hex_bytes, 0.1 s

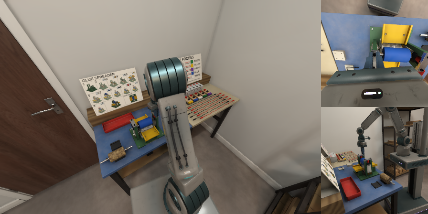R -28 552 543, 0 100 1, -77 1 -64, 8. Base. Camera 1543, 0 66 75, 100 0 0

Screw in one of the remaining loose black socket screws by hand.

8008008008047F77F5CB9800800800
